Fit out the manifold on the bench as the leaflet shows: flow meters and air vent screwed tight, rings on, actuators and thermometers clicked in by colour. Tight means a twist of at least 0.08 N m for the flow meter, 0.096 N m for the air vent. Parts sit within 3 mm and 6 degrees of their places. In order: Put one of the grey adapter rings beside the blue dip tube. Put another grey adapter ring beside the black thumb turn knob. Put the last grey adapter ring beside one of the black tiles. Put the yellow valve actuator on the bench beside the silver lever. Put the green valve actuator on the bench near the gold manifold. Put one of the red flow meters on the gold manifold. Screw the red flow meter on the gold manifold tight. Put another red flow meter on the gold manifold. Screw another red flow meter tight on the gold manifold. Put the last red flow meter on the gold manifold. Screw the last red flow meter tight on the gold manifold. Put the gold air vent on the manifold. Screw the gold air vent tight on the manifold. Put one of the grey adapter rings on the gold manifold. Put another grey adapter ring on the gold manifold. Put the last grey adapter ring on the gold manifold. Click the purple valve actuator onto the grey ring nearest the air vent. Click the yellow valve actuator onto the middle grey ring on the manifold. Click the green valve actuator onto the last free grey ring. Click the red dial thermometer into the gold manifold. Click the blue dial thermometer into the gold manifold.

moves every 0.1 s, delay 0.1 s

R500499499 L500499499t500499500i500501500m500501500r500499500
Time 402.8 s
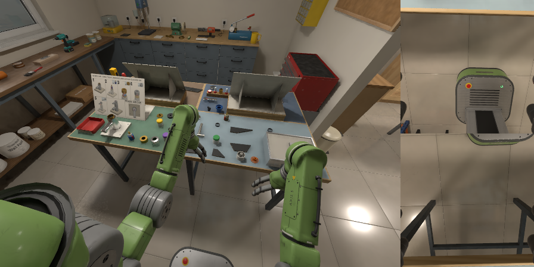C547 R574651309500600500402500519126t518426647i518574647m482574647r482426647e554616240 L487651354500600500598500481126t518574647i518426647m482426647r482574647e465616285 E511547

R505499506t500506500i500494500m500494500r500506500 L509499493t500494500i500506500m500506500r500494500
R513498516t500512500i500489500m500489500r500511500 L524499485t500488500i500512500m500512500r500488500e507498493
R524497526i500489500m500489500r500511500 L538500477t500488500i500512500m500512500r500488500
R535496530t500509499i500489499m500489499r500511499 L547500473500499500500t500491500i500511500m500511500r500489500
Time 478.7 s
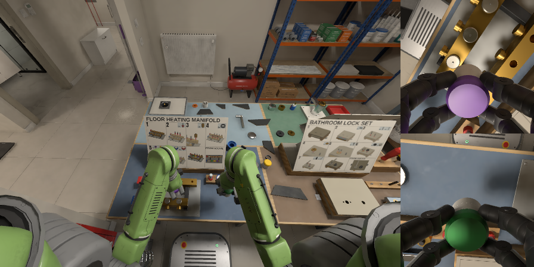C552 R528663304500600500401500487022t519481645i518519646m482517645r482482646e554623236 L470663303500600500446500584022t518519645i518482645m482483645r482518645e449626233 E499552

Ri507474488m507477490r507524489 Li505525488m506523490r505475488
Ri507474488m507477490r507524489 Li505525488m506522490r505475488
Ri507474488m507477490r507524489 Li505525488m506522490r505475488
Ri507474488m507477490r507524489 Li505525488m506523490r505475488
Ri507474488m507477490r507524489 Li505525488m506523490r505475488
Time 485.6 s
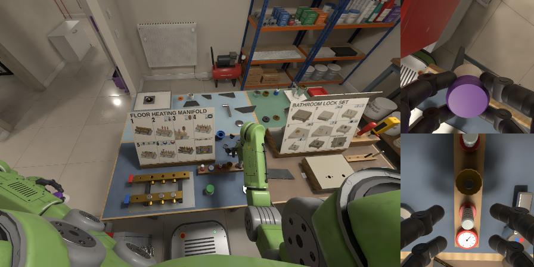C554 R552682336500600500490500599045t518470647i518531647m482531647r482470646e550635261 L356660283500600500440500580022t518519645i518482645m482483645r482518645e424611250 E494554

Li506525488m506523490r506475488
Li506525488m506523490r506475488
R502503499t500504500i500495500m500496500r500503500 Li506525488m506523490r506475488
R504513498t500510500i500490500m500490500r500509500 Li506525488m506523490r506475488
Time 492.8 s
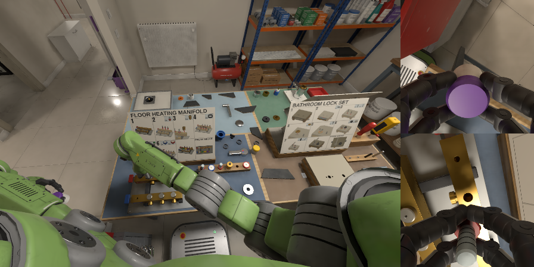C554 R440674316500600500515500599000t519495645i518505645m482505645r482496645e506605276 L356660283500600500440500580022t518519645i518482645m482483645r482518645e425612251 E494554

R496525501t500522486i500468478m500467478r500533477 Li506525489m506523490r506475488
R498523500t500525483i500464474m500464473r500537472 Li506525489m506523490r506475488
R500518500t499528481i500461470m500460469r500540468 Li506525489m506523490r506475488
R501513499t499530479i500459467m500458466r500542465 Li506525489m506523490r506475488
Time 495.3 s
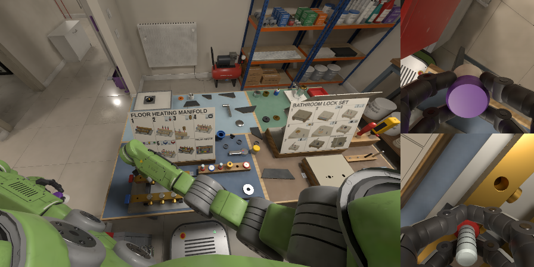C554 R438687316500600500558500418000t519496645i518505645m482505645r482496645e505619276 L356660283500600500440500580022t518519645i518482645m482483645r482518645e425612251 E494554

R502500499500555499500 Li507525489m507523490r507475488
R502500499500555500500e499501501 Li507525489m507523490r507475488
R503500499500554500500 Li507525489m507523490r507475488
R503500499500554500500 Li507525489m507523490r507475488
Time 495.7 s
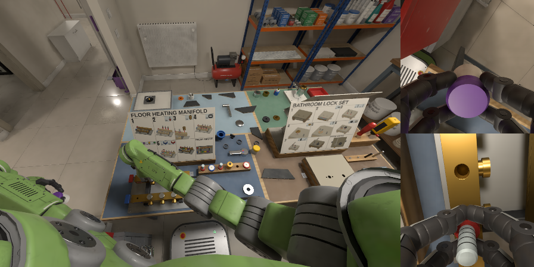C554 R438687316500600500483500401000t519496645i518505645m482505645r482496645e505620276 L356660283500600500440500580022t518519645i518482645m482483645r482518645e425612251 E494554

R503500499500555500500 Li507525489m507523490r507475488
R503500499500555500500 Li507525489m507523490r507475488
R503500499500555500500 Li507525489m507523490r507475488
R503500499500554500500 Li507525489m507523490r507475488
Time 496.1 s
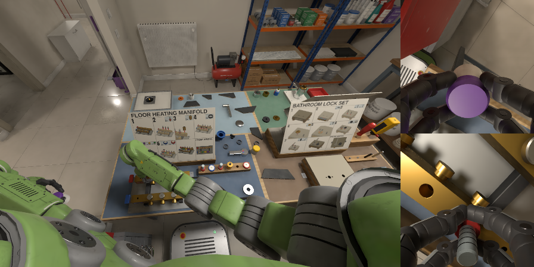C554 R438687316500600500419500441000t519496645i518505645m482505645r482496645e505622276 L356660283500600500440500580022t518519645i518482645m482483645r482518645e425612251 E494554

R502500499499555500500 Li507525489m507523490r507475488
R502500499499555500500 Li507525489m507523490r507475488
R502500499500555500500 Li507525489m507523490r507475488
R502500499500554500500 Li507525489m507523490r507475488
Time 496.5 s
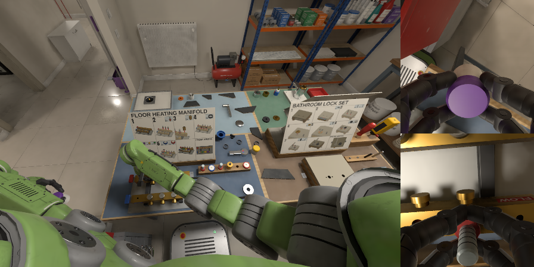C554 R438688316500600500401500515000t519496645i518505645m482505645r482496645e505624276 L356660283500600500440500580022t518519645i518482645m482483645r482518645e425612251 E494554

R502500499500554500500 Li507525489m507523490r507475488
R502500499500548501500 Li507525489m507523490r507475488
R502500499500529501500 Li507525489m507523490r507475488
R503500499500511500500 Li507525489m507523490r507475488
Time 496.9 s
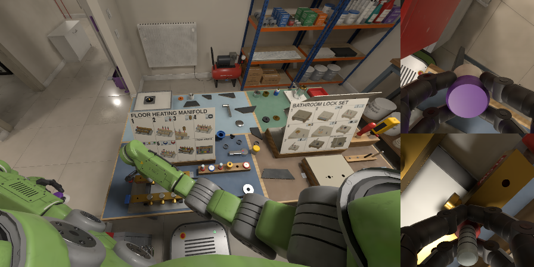C554 R438688316499600500434500576000t519496645i518505645m482505645r482496645e505625276 L356660283500600500440500580022t518519645i518482645m482483645r482518645e425612251 E494554

Li507525489m507523490r507475488
Li507525489m507523490r507475488
R502499499500500500500 Li507525489m507523490r507475488
Li507525489m507523490r507475488
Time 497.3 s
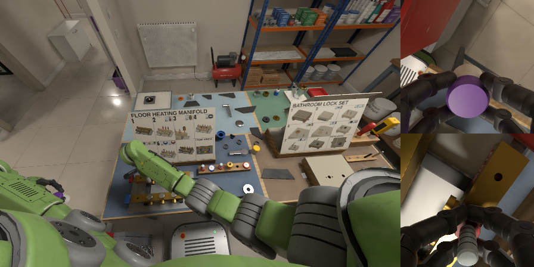C554 R439688316500600500438500578000t519496645i518505645m482505645r482496645e505625276 L356660283500600500440500580022t518519645i518482645m482483645r482518645e425612251 E494554

Li507525489m507523490r507475488
Li507525489m507523490r507475488
Rt500529480m500459467r500541466 Li507525489m507523490r507475488
Rt500520486i500469478m500469478r500532477 Li507525489m507523490r507475488
Rt500503497i500491495m500491495r500509494 Li507525489m507523490r507475488
Rt499489501i500509501m500509501r500490501 Li507525489m507523490r507475488
Rt499488502i500512502m500511501r500488501 Li507525489m507523490r507475488
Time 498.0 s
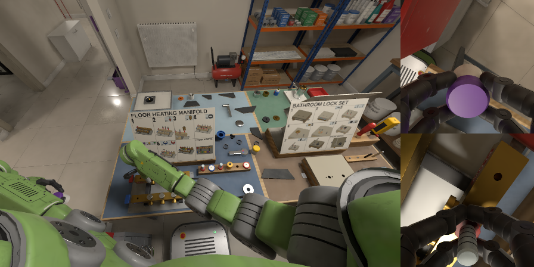C554 R438688316500600500438500579000t519493645i518506645m482506645r482494645e505625276 L356660283500600500440500580022t518519645i518482645m482483645r482518645e425612251 E494554

Ri500512502 Li507525489m507523490r507475488
Ri500512502m500510502r500493501 Li507525489m507523490r507475488
Ri500508502 Li507525489m507523490r507475488
R500499500500495500500i500502501m500502501 Li507525489m507523490r507475488
